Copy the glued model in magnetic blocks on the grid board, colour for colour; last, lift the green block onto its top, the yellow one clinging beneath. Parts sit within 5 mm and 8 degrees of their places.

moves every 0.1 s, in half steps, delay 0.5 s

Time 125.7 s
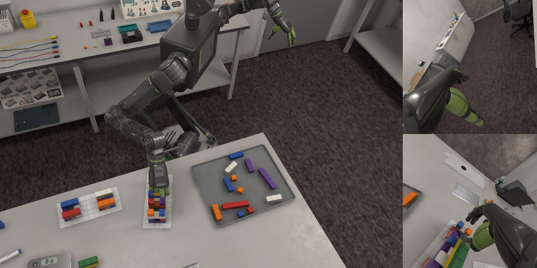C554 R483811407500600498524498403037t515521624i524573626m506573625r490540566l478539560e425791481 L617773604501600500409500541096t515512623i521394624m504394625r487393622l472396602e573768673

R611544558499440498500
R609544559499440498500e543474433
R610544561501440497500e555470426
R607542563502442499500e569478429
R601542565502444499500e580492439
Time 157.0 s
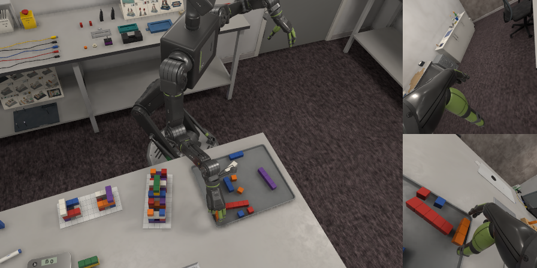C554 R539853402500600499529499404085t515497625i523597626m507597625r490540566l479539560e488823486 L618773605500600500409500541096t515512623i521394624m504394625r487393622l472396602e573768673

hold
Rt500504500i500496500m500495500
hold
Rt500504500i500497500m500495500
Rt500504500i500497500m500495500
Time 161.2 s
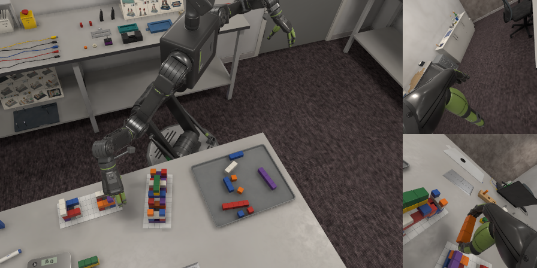C554 R432820402501600500534499406069t515505624i524589625m507589625r490542556l478542551e444810483 L617773604500600500409500542096t515512623i521394624m504394625r487393622l472396602e573769673

R398534499
R416532500
R442528501
R465522500
R486512499
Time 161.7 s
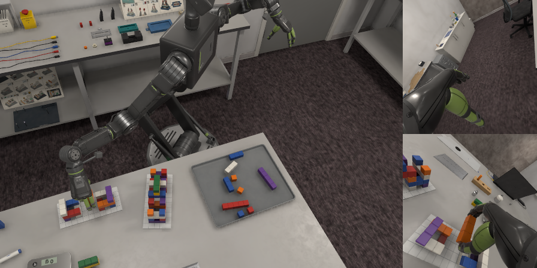C554 R399831401502600499535498407069t515505624i524589625m507589625r490542556l478542551e433800481 L617773604501600500409500542096t515512623i521394624m504394625r487393622l472396602e573769673

hold
hold
hold
hold
hold
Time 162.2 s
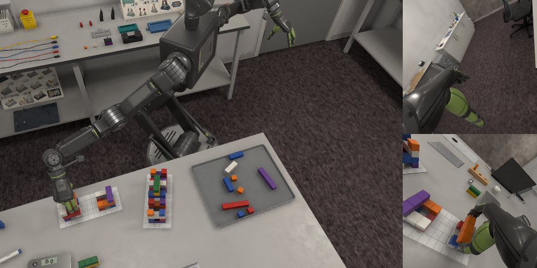C554 R382840401501600499536498407069t515505624i524589625m507589625r490542556l478542551e424784473 L617773604501600500409500542096t515512623i521394624m504394625r487393622l472396602e573768673

R506498501
R507496503
hold
hold
hold
R503514498498498501500
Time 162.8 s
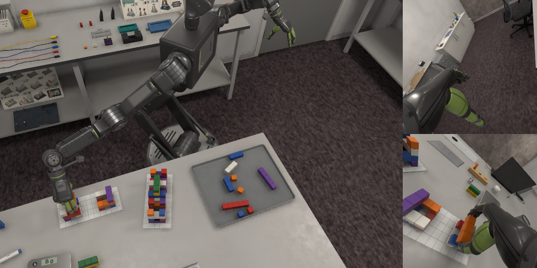C554 R382840401501600499535499406069t515505624i524589625m507589625r490542556l478542551e424783473 L617773604501600500409501541096t515512623i521394624m504394625r487393622l472396602e573768673

R503530498499496503500
R502530499
R500522500
R503514501
R501508502
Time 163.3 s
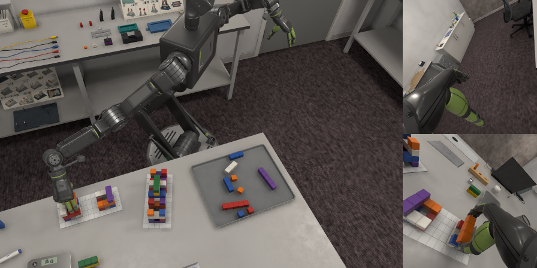C554 R382840401501600499536499407069t515505624i524589625m507589625r490542556l478542551e424784473 L617773604501600500409500541096t515512623i521394624m504394625r487393622l472396602e573768673

hold
hold
R503498501
hold
hold
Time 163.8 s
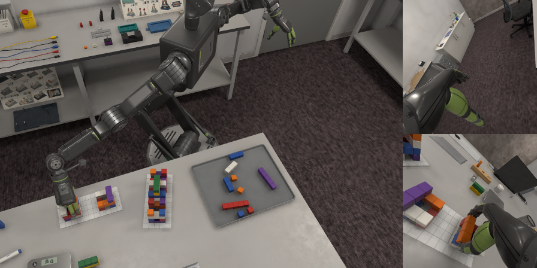C554 R383847401500600499537499407069t515505624i524589625m507589625r490542556l478542551e425782470 L617773604501600500409500541096t515512623i521394624m504394625r487393622l472396602e573768673

Rt501525498i499488500m500487499r500501500
Rt500509500i500496500m500496500
Rt500499500i500501500m500501500r500499500
Rt500497500i500503500m500503500r500499500
Rt500496500i500505500m500505500
Rt500492500i500508500m500508500r500500503l500499504
Rt500495500i500505500m500505500r500499503l500499503
Rt500498500r500499507l501498506
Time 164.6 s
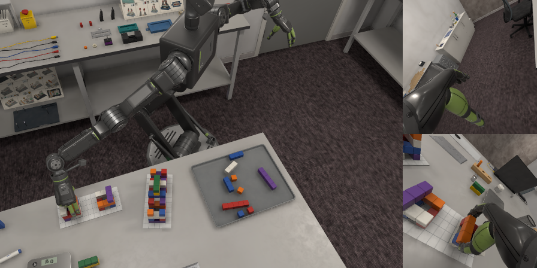C554 R382847401500600499537499407070t515504624i524589625m507589625r490543556l478542551e425781470 L617773604501600500409500542096t515512623i521394624m504394625r487393622l472396602e573768673

R503494501t500501500i500499500l500500503
R503484501r500500504l500500503
R503472501r500500502l500500502
R503462501r500500502
R507456500
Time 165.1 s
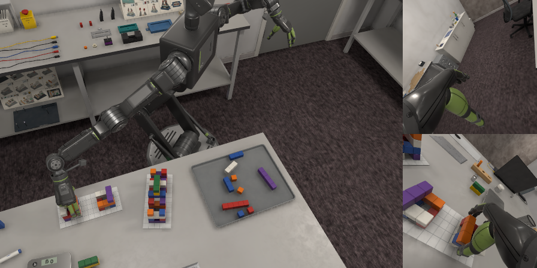C554 R382847401500600499537499407086t515496624i524597625m507597625r490541558l478541553e425781470 L617773604501600500409500541096t515512623i521394624m504394625r487393622l472396602e573768673

R528452504500498500500l501500501
R555454509
R584454514499492498500e533570538
R609454517499486498500
R623454520502478499500
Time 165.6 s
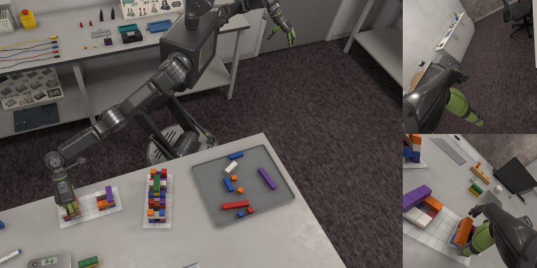C554 R382842401500600499537499407086t515497624i524597625m507597625r490540565l478540558e425784472 L617773604501600500409500541096t515512623i521394624m504394625r487393622l472396602e573768673

R627452523502472499500l500499500
R625452524502468499500
R624452527501466497500e501512525
R626452528501464497500e481496533
R624454534502464499500e469484531
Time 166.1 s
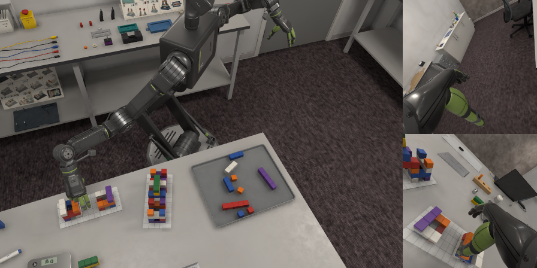C554 R399830404499600498542498409086t515497624i524597625m507597625r490540566l479540559e431799482 L617773604501600500409500541096t515512623i521394624m504394625r487393622l472396602e573768673

R625462536502466499500e467478527
R628474536501466497500e481488514
R628486541501464497500
R628494543501464497500
R628498548501466497500
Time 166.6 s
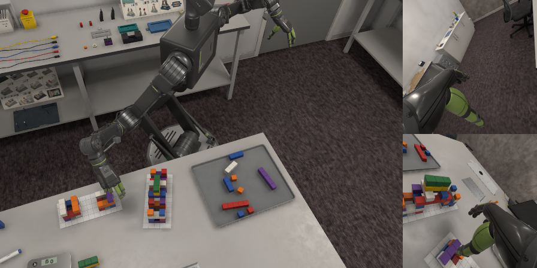C554 R432818411499600498566499425086t515497624i524597625m507597625r490540566l479539559e434805489 L617773604501600500409500541096t515512623i521394624m504394625r487393622l472396602e573768673

R628500551501466497500
R624510553502466499500
R620520553502466499500
R618532554501466497500
R615542556501464497500
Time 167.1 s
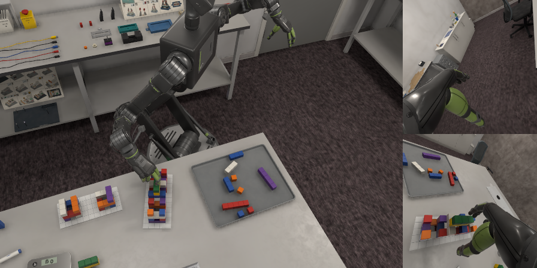C554 R466812421499600498586500450086t515497624i524597625m507597625r490540566l479539559e431804492 L617773605501600500409500541096t515512623i521394624m504394625r487393622l472396602e573768673

R611548558501464497500e537522491
R608548560500466500500e542522488
R608548565500466500500
R608550565501466497500
R605550564501466497500
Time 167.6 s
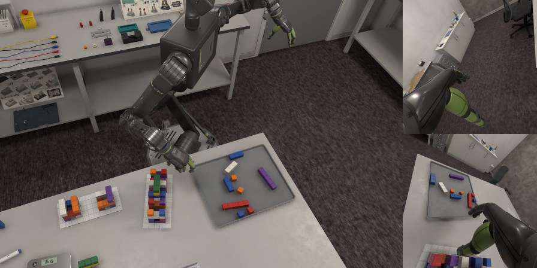C554 R499816436500600499598500478086t515497624i524597625m507597625r490540566l479539559e438808489 L618773605501600500409500541096t515512623i521394624m504394625r487393622l472396602e573768673

R603550568499466498500e565524483
R602550571499468498500e572526491
R602550574502472499500e575526500
R595548571502480499500e576524509
R589548568499486498500e571522520
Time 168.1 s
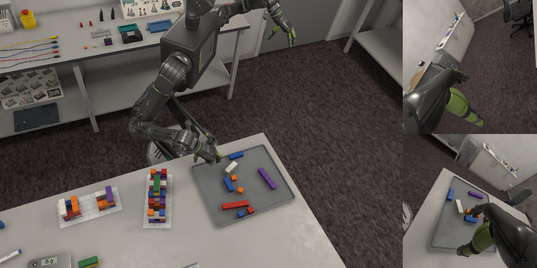C554 R528829453500600499599500510086t515497624i524597625m507597625r490540566l479539559e449814485 L618773605500600500409500542096t515512623i521394624m504394625r487393622l472396602e573768673

R568544552499492498500e551518522
R542538530e531510521
R519526512
hold
hold
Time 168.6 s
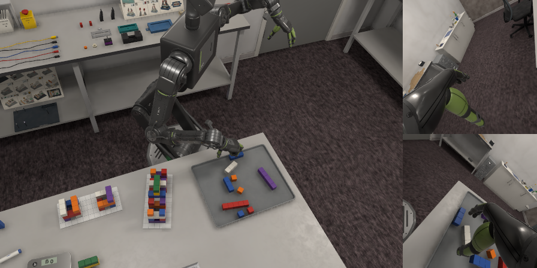C554 R553841471500600500594500535086t515497624i524597625m507597625r490540566l479539559e468820483 L618773605500600500409500541096t515512623i521394624m504394625r487393622l472396602e573768673

R497502499
hold
R497514499
R497534499
R497540499502502499500
